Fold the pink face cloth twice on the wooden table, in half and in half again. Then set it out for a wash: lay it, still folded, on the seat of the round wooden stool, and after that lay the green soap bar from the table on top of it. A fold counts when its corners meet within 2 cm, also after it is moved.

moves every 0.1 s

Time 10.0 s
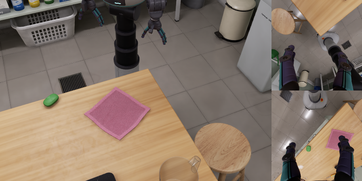C549 R455673494500600500592500461083t500450596i508549597m492549597e434621545 L519697495500600500408500538083t500550596i508451597m492451597e514611531

hold
R495494503500502500500 L496502494500501500500t500496500i500504500m500504500
R486485506500505500500 L490504484500502500500t500493500i500507500m500507500
R477475509500508500500 L483507473500504500500t500490500i500510500m500510500
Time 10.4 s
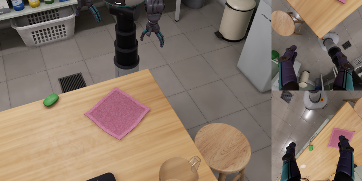C549 R451669496500600500590500457083t500450596i508549597m492549597e432620547 L516698490500600500408500540077t500545596i508456597m492456597e512612528

R470467512500510500500 L477509464500507500500t500489500i500511500m500511500
R466464514500511500500 L474511460500509500500t500491500i500511500m500511500
R466463515500511500500 L474511459500510500500t500493500i500511500m500511500
R471468513500510500500 L474511459500510500500t500495500i500511500m500511500
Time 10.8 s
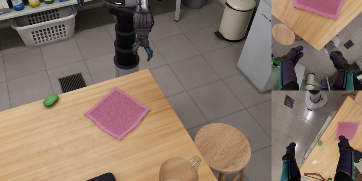C549 R437653502500600499582499443083t500450596i508549597m492549597e426616556 L505703473500600500415500552054t500534596i508469597m492469597e507621515

R478476509500508500500 L474511460500510500500t500495500i500510500m500510500
R487485505 L474511460500509500500t500494500i500505500m500505500
R495494502 L475511459499507501500t500492500i500503500m500503500
R499499501500501501500 L478509464499504501500t500502500i500502500m500502500
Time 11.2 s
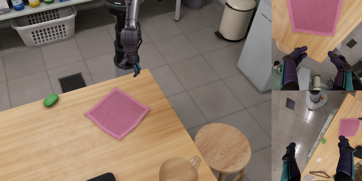C549 R432648504500600500579499438083t500450596i508549597m492549597e425615559 L495707457500600501421500562042t500528597i508476597m492476597e502634503

L483506472499502500500t500490498i500512497m500512497
R501500500500500500500 L489503483t500498500i500501500m500501500
Lt500496500
Li500495501m500495501
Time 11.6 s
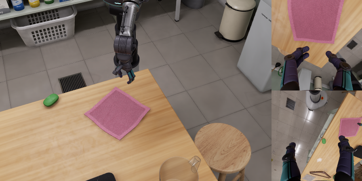C549 R432648504500600500578500438083t500450596i508549597m492549597e425615559 L490709449500600500422500563034t500524596i508479597m492479597e501643499

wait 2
L500500500
hold
R500504501e499505500 L500504500e501505500
R500512501e499513500 L500511500e501512500
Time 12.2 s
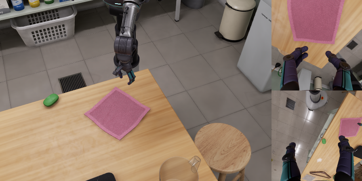C549 R432650504500600500578500438083t500450596i508549597m492549597e425616559 L490711449500600500422500563035t500524596i508477597m492477597e501644498

R500519500e500519499 L500518500e500519500
R500523500e499521500 L500524500e499523499
R500526500e498521500 L500527501e499524499
R500523500e499521500 L500523501e500522499
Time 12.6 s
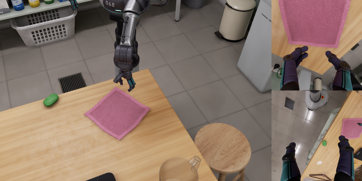C549 R432660504500600500578500438083t500450596i508549597m492549597e424625559 L490722449500600500422500563035t500524596i508477597m492477597e501653498

R500521501e500521500 L500521500e500521500
R501521501e500521500 L500521500e500522500
R500521500e501521500 L500520500e500521500
R500520500e501521499 L500520500e500521500
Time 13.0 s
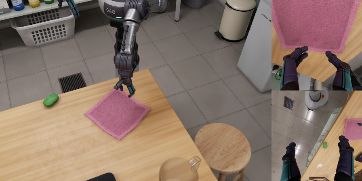C549 R432670504500600500578500438083t500450596i508549597m492549597e424634559 L490731449500600500422500563035t500524596i508477597m492477597e501663498

R500519500e500521500 L500520500e500521500
R500517501e501521499 L500517501e500519501
R500511501e502517499 L500510501e501514501
Re501508499 Le501506501
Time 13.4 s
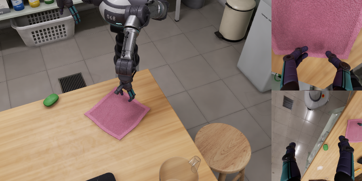C549 R432676504500600500578500438083t500450596i508549597m492549597e425643559 L490737449500600500422500563035t500524596i508477597m492477597e501671499

hold
hold
R500500500
hold
L501501499
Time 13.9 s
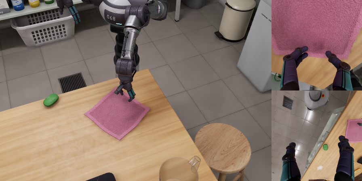C549 R432675504500600500578500438083t500450596i508549597m492549597e425643559 L490737449500600500422500563035t500524596i508477597m492477597e501671499

L502502498
L502503498
L502504498
L503505498501499500500
